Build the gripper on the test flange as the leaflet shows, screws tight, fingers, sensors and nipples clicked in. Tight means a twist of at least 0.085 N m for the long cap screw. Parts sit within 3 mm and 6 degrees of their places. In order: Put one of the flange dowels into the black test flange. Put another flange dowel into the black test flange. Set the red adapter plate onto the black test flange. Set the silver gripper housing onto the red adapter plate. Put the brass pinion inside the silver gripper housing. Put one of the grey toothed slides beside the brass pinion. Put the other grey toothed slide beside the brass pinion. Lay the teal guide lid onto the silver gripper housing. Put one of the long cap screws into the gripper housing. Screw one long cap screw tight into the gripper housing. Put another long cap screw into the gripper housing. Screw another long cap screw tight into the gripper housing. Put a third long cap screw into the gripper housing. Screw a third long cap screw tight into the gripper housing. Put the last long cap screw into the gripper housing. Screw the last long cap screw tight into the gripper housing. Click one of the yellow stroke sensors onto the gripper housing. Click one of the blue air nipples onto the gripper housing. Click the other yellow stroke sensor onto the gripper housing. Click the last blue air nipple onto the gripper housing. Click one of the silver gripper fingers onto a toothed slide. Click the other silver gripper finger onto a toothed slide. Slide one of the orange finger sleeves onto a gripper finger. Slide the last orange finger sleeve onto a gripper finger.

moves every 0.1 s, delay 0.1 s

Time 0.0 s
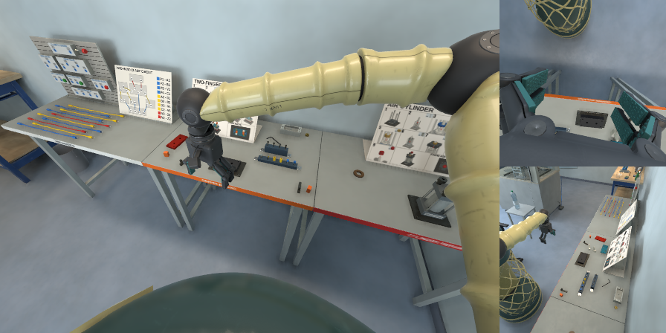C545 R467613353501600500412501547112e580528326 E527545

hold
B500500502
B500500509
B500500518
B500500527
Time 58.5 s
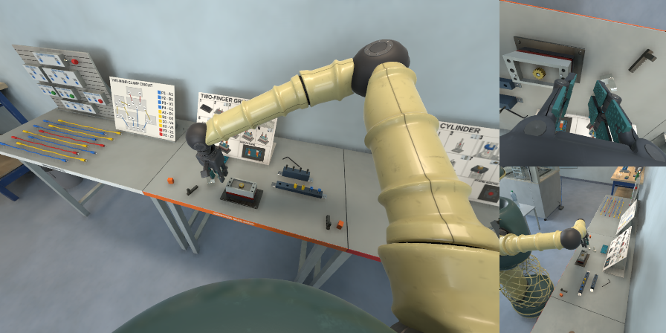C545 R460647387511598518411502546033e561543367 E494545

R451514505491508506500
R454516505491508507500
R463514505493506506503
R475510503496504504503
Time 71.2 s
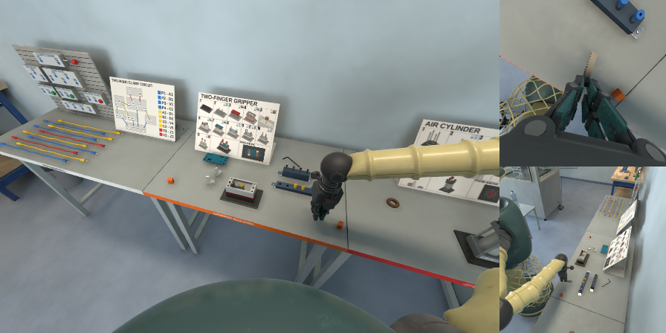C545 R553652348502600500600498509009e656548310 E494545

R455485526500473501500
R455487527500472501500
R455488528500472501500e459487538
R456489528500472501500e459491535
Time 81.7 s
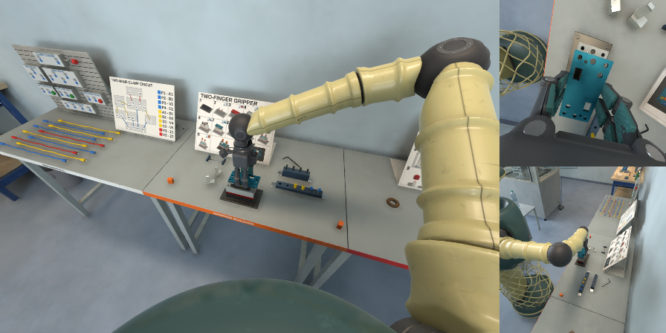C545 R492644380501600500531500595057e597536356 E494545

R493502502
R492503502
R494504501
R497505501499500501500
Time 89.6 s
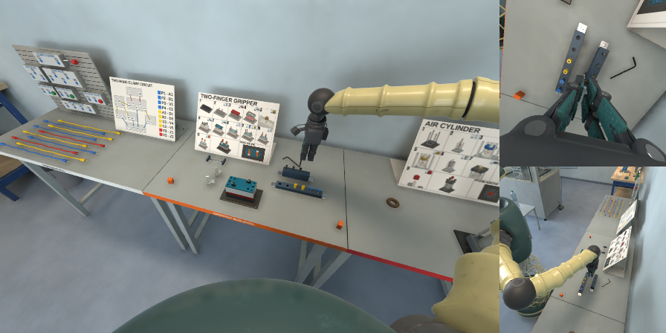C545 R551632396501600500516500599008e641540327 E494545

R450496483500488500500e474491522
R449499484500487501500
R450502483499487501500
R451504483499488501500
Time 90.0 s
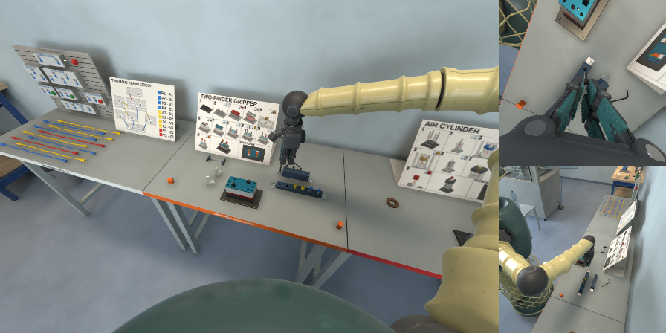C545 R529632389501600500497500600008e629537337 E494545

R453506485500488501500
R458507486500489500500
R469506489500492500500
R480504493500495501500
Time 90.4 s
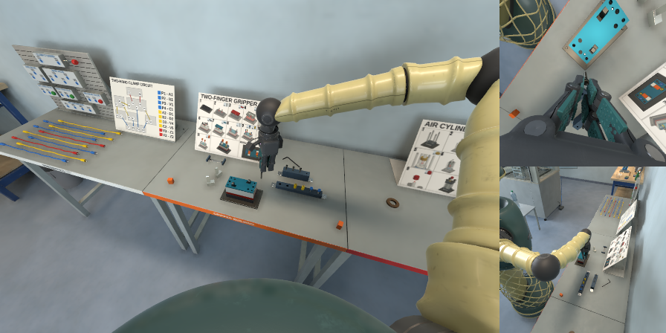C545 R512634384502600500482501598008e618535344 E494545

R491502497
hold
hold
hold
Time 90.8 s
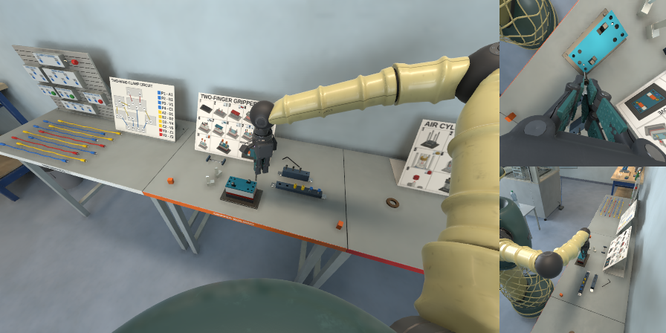C545 R508635383501600500479501598008e614535347 E494545

R498501499
R497503499
R497505499
R496506498501500500500
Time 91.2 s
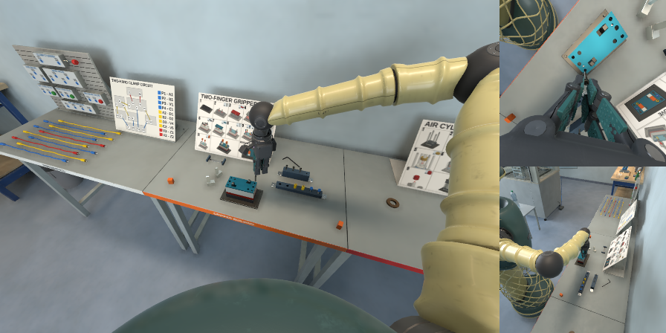C545 R507637383501600500479501598008e613536348 E494545

R497506498
R499507499
R500509500
R500511500e500509503
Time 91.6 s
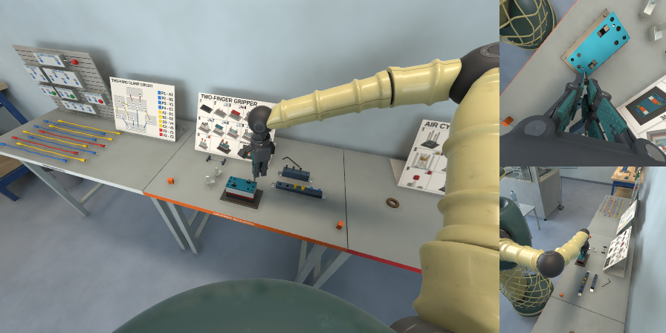C545 R507640382501600500479500598008e612536349 E494545

R500512500
R500513500
R499514500
R500515500
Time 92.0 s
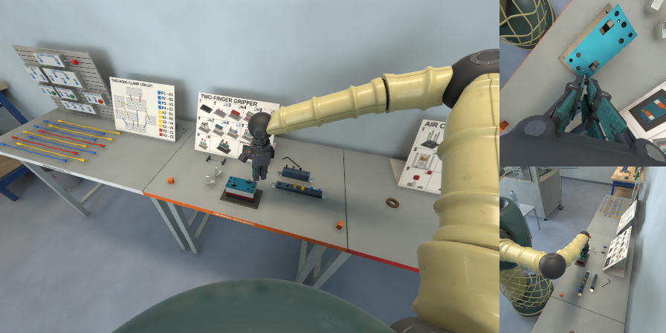C545 R507645382501600500479500598008e612540350 E494545

R500513500
R500510499
R500507499
R500506500
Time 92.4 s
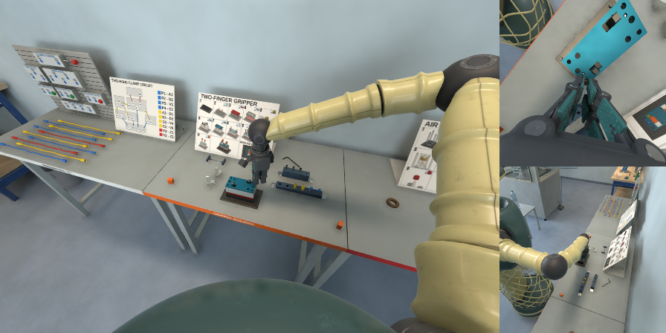C545 R507651382501600501479500598008e611543351 E494545

R500504500
R500503499
R500502500
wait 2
R500502498500515500500
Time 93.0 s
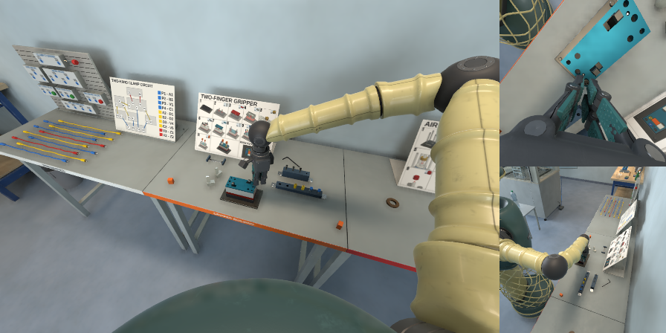C545 R507652383501600501479500598008e611543352 E494545

R500502496500529500500
R500501495500534500500
R499501495500532499514e499497500
R499501497500520499504
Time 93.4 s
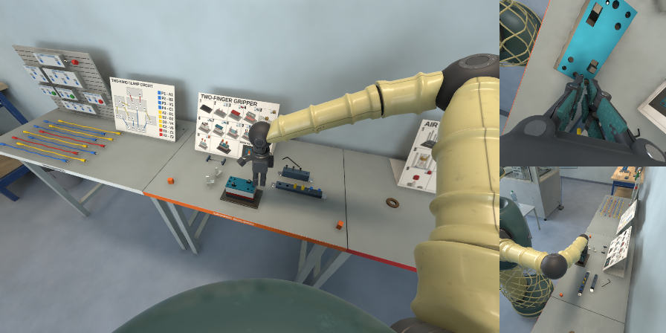C545 R507652381501600501520499598009e610542351 E494545

R500501499
R503500501
R504498503499500500500
R498498505
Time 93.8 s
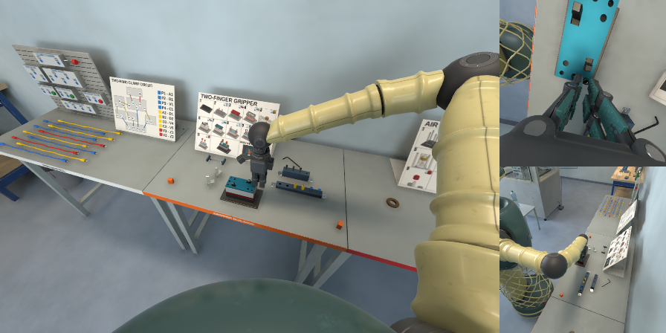C545 R508652380501600500531500595013e611541351 E494545

R491499505
R489499501
R493499495
R504499492
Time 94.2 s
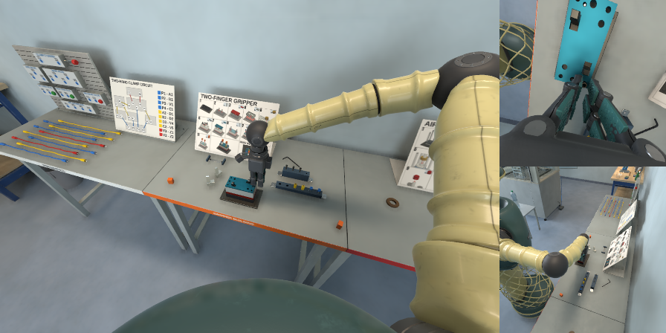C545 R505651380501600499531500595013e608541352 E494545

R512499493
R511499499
R505499505
R495499508
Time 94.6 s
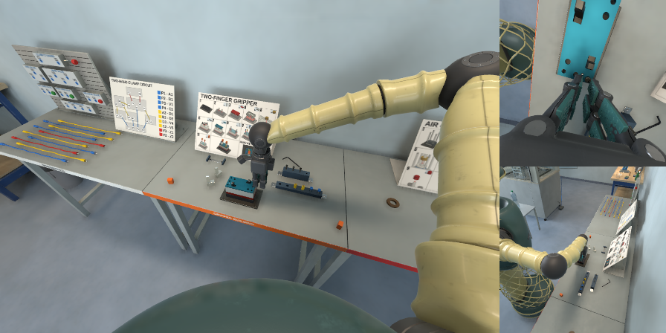C545 R508651379501600500531500595013e611541351 E494545

R488500506
R489500501
R495500495
R504500492
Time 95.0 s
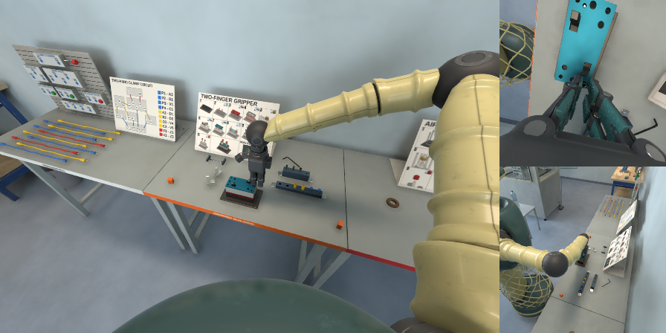C545 R505651381501600499530500595013e608541352 E494545

R511499493
R509499496
R504500500
R501501502
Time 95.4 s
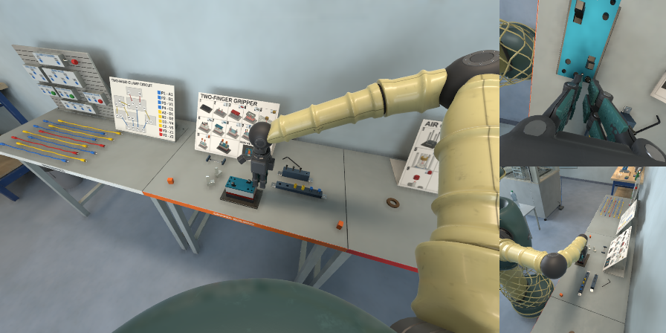C545 R508651379501600500531500595013e611541351 E494545

R500501501
R500501500
hold
hold
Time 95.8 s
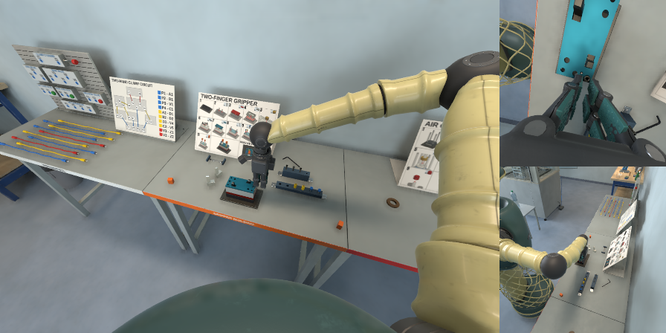C545 R508652380501600500531500595013e611541351 E494545

R499499500
R500498500
R501499502
R500500505
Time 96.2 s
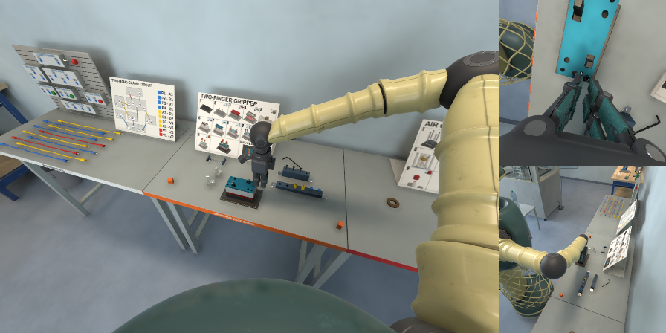C545 R508651380501600500531500595013e611541351 E494545

R494500506
R488500506
R488500501
R494500495e499500501
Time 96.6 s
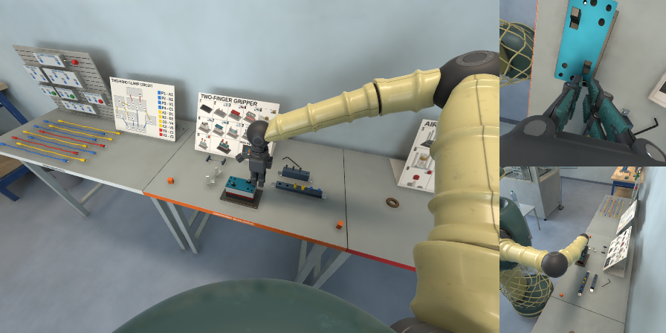C545 R505651381501600499530501595013e609541352 E494545

R504500492e507502497
R512500493
R511500499
R505499505
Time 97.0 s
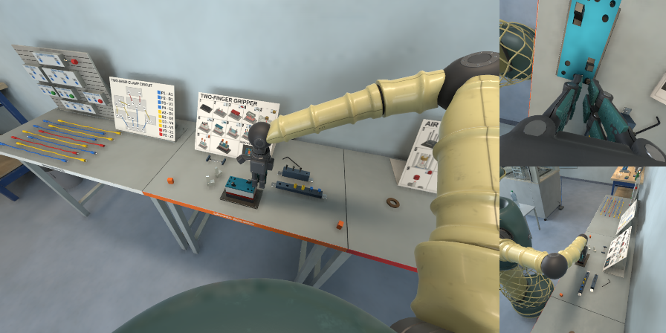C545 R508651380501600500531500595013e611541351 E494545

R495499508
R488500506
R489500501
R494500495
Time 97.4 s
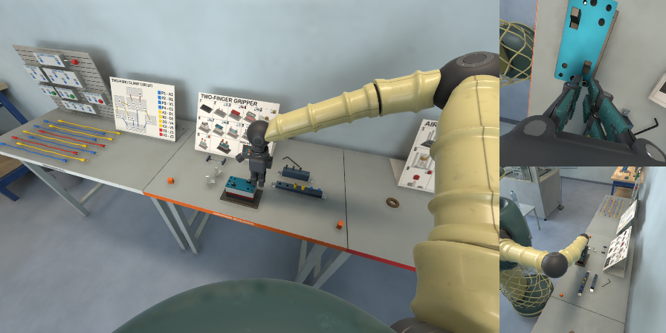C545 R505651381501600499530500595013e608541352 E494545

R504500492
R511499494
R510499499
R505500505
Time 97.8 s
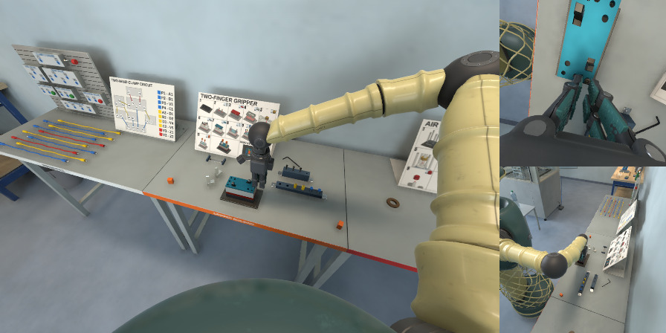C545 R508651380501600500531500595013e611541351 E494545

R495500508
R488500506
R489500501
R494500495
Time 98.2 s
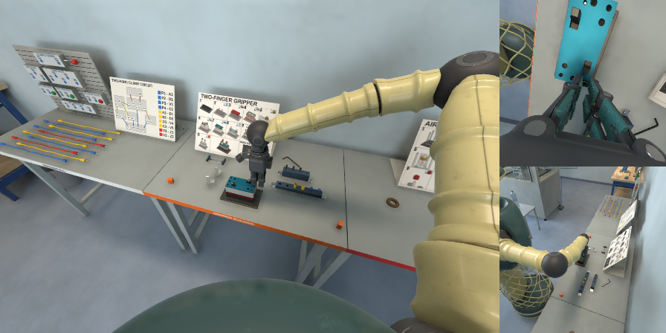C545 R505651381501600499530500595013e608541352 E494545

R504500492
R511499494
R511499499
R505500505
